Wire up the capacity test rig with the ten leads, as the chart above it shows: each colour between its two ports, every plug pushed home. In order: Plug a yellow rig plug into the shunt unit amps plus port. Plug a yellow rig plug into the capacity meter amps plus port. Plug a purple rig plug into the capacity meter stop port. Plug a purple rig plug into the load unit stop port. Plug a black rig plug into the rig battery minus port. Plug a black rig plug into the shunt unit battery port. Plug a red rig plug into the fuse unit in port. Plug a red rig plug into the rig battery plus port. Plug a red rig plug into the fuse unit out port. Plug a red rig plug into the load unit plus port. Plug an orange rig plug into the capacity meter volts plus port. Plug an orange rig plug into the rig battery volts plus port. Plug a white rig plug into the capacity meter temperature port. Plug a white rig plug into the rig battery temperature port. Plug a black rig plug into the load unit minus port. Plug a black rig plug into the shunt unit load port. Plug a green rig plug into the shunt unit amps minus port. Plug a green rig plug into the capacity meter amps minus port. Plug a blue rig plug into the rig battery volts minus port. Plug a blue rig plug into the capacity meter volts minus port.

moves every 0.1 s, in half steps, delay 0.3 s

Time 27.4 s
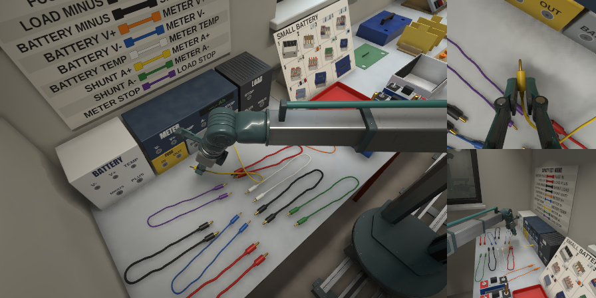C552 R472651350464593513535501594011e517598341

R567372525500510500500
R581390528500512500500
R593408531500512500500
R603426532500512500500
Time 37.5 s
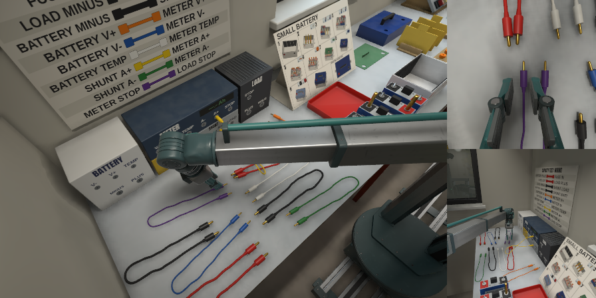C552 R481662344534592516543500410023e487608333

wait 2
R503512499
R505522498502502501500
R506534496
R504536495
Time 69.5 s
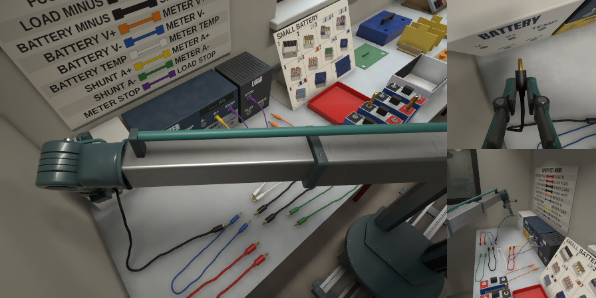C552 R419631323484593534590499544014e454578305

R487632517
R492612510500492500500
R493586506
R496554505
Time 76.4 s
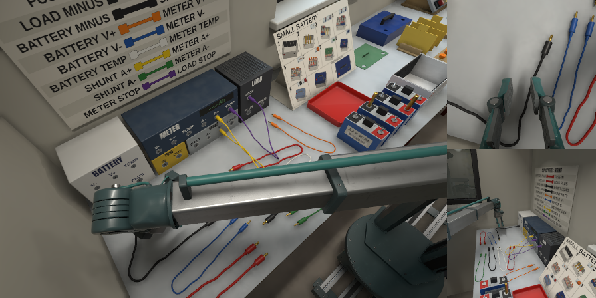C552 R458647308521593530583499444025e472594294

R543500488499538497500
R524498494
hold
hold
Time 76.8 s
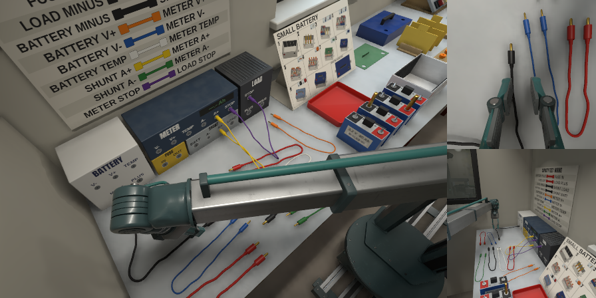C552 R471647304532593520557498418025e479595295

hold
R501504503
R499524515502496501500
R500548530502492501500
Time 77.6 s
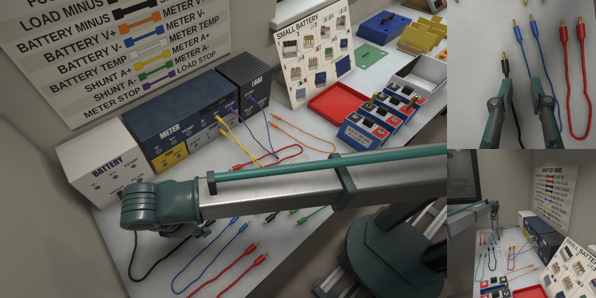C552 R474651305534593518551498414025e481597297

R507556528500490500500
R504544517
R504534506
R502524501
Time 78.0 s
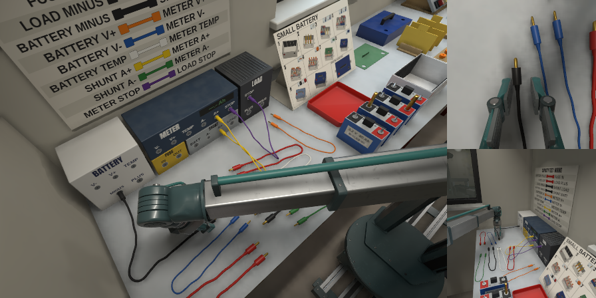C552 R475663312532593520557499418025e482608302

R500514500
R501510498
hold
hold
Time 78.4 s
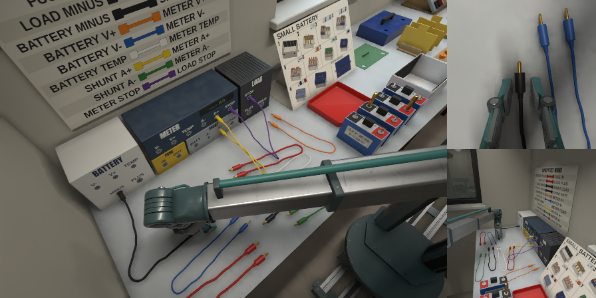C552 R475669314532592521558499419025e483613303

R500500500499500502475
hold
hold
hold
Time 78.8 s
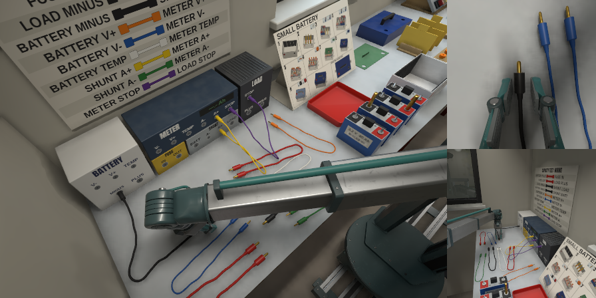C552 R475670314532592521558499419025e483614303

hold
hold
R500498500
R498488499
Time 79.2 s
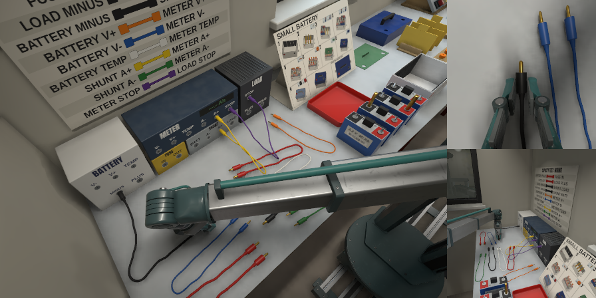C552 R475670313531593521558499419015e484614303

R497472501
R497448503500496500500
R497428507500492500500
R498408512500486500500
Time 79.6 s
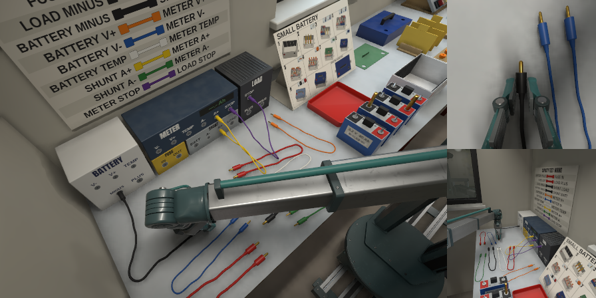C552 R475669313531593521558499419014e484614303

R498396516500480500500
R497384518501474498500
R499378521500468500500
R499374525500464500500
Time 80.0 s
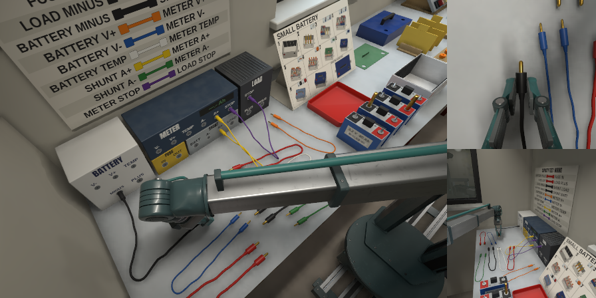C552 R475658315530593522562499421014e484606304

R503374531500460500500
R501376537502456501500
R501378543502454501500
R499388553502450501500
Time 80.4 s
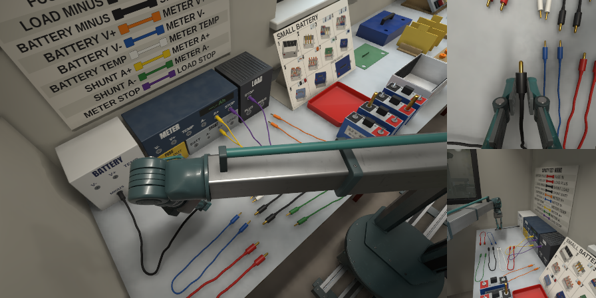C552 R474640318526593527574499432014e485590304

R500400564500448500500
R497420576500446500500
R496440586500446500500
R497462593500446500500
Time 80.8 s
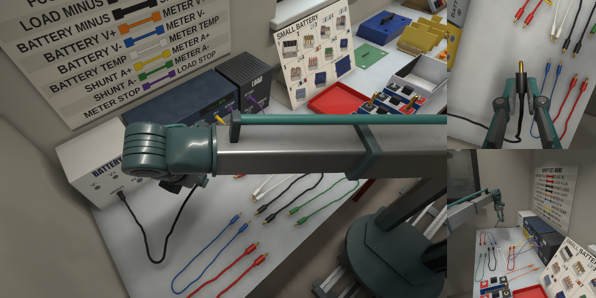C552 R475621324518593532588499452014e490573307

R497478595502446501500
R498494597502446501500
R497508595501444503500
R497520593499444502500
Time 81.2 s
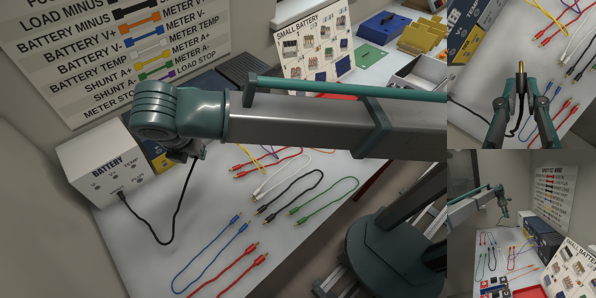C552 R474612336509593536598499479014e494564315

R499530589500446500500
R498542585500448500500
R497556578500448500500
R495572571499450502500
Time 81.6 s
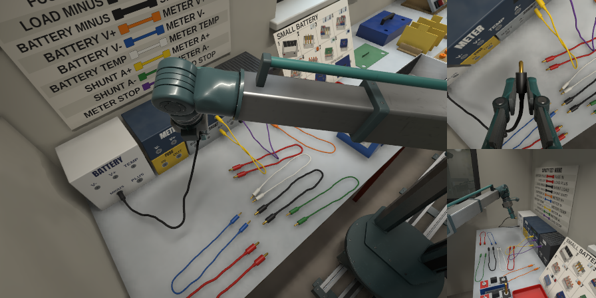C552 R474614351497593537600500508014e500564327

R494584562499452502500
R494596555499454502500
R497608548500456500500
R494624540500458500500
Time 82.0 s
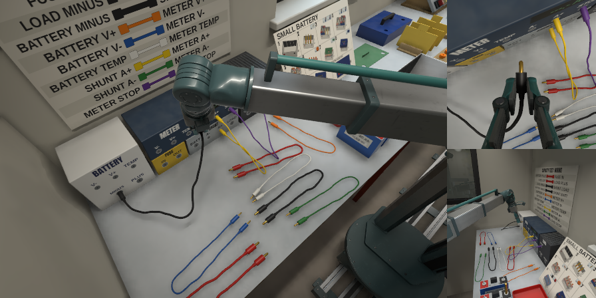C552 R474622362488593534594500534014e505571339

R489634530500462500500
R488636521499472502500
R489628513
R493608506
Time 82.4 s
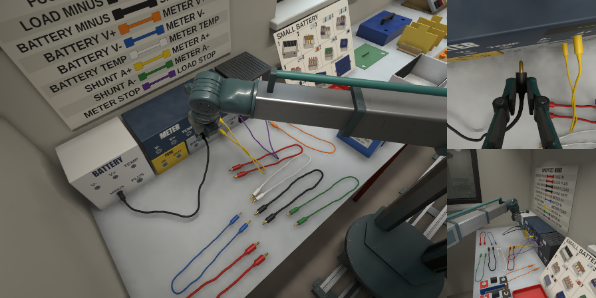C552 R473639369480593531583500555014e509585348

R495586502
R497554501
hold
hold
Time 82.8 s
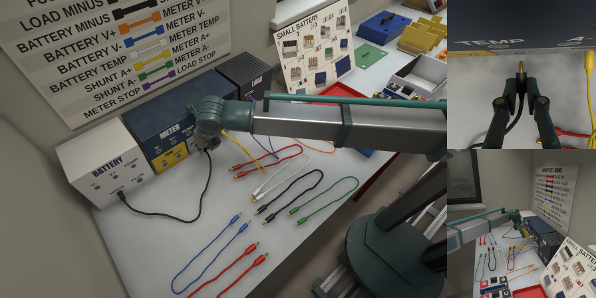C552 R472658372476593528578501563014e510602352

hold
hold
hold
hold
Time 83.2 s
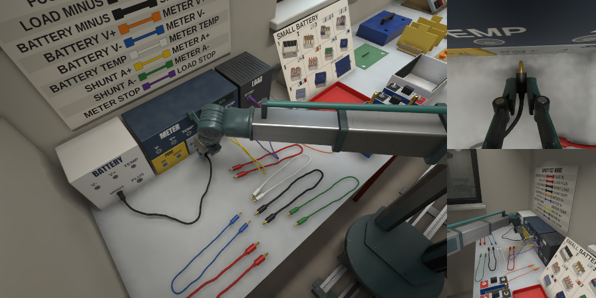C552 R471663372476593528578501563014e509608352

hold
R497500501
R494498504
R491498507
R488498508
R489500511
R489500511
R491500514
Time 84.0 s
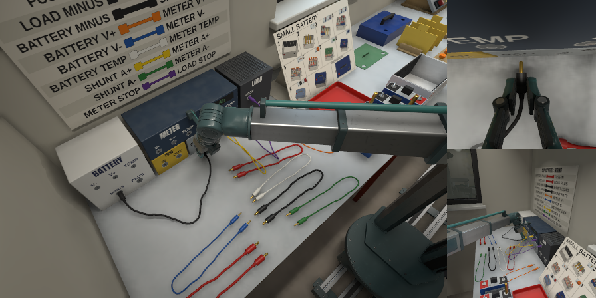C552 R471663372476593528578501563014e509608352

R491500514
R493500514
R489502517
R491502518
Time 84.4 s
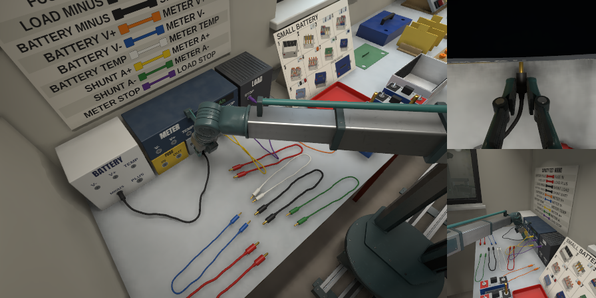C552 R469663374476593528578501563014e507608354

R490502520
R490502520
R490504522
R487504523
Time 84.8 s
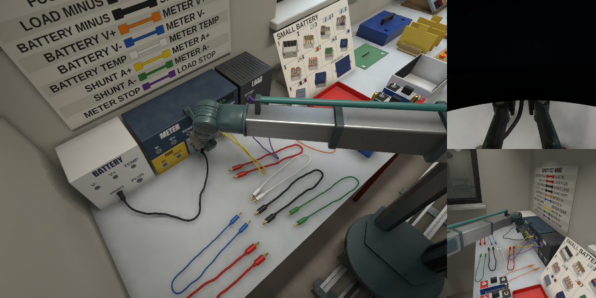C552 R468662375476593528578501563014e506608355

R486504525
R488504526
R486504527
R499502502500500500500
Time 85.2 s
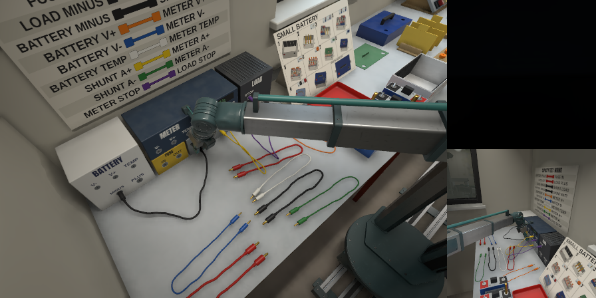C552 R467662377476593527577501563014e505608357

hold
hold
R499502504
hold
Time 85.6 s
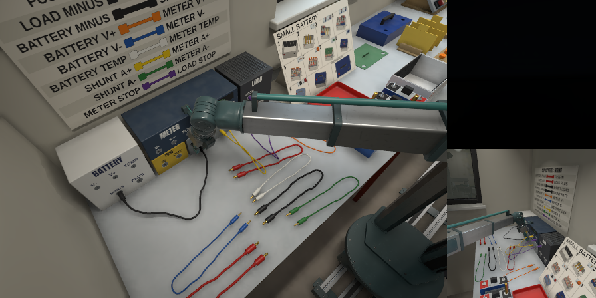C552 R467662377477594526577501563014e504608358

hold
R500500500500500500500
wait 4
R500500500500500500514
R500500500500500500511
hold
hold
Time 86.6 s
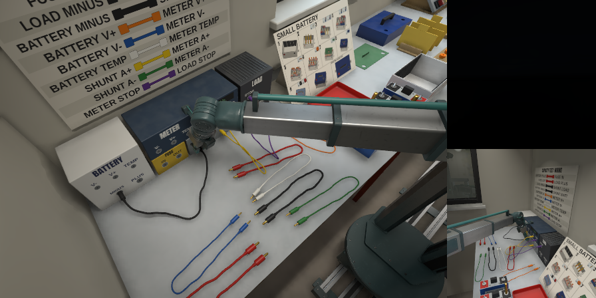C552 R467662377477594526578502563014e505607357

hold
hold
R503488497
R508468490
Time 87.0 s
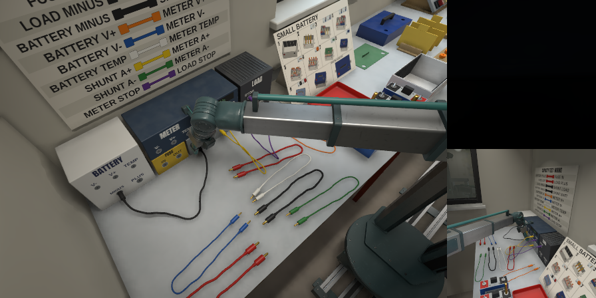C552 R467662377477594526578502563025e505607357

R516446480501496498500
R525434473501490498500
R533434470500482500481
R542440467500472500500
R549444465499464502500
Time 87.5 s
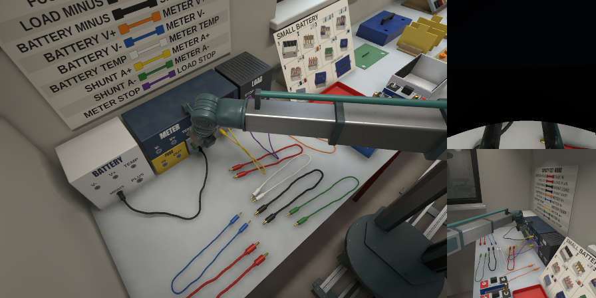C552 R468658375477594526577501564025e506604356

R556450463501456503500
R561456463499450502500
R561464467499444502500
R564474471499440502500
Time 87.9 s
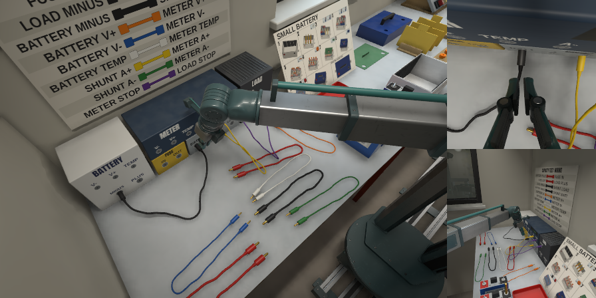C552 R475648370473594523567501574002e513596353

R565484473499436502500
R565492475499434502500
R563498479499434502500
R559510484499434502500
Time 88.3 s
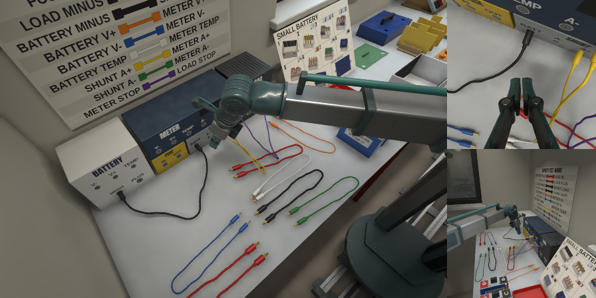C552 R485643365467593514543502590002e526591352

R555522491499436502500
R547536494499438502500
R539546498499440502500
R528554500499446502500
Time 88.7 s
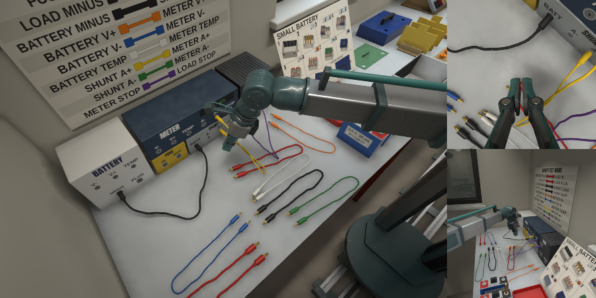C552 R495643362463593501510503599002e538590355

R519558501499450502500
R512556502499458502500
R506552502500466500500
R502540501500476500500
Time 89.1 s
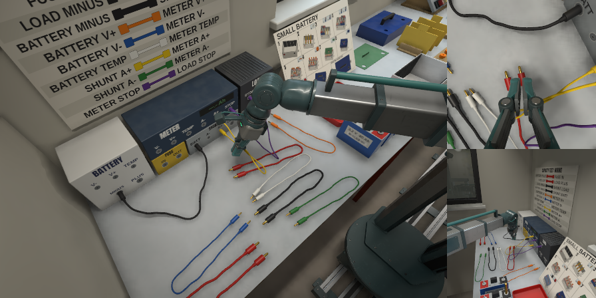C552 R501650361463592490479503598003e544596359

hold
hold
hold
hold
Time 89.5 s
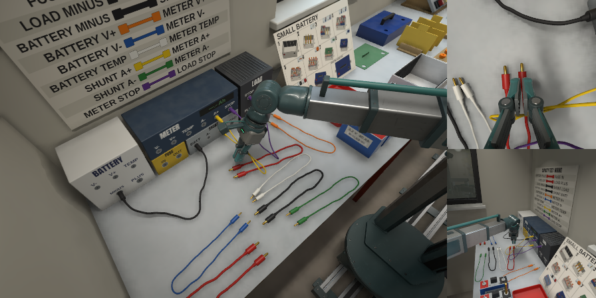C552 R502657362466592483462503592002e544603363

hold
R502510501502500501522
R504522501
R504538500502498501500
R504546500
R504548500
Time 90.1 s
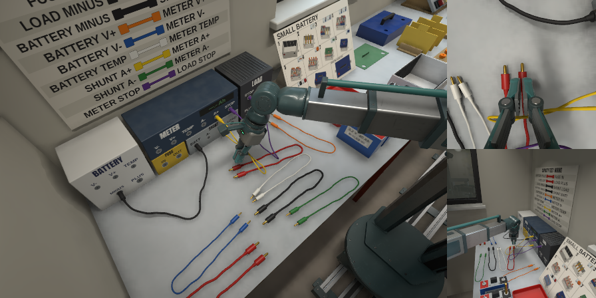C552 R502658362466592483460503592002e544604364

R502544501
R500534500
R498526499
R498516499
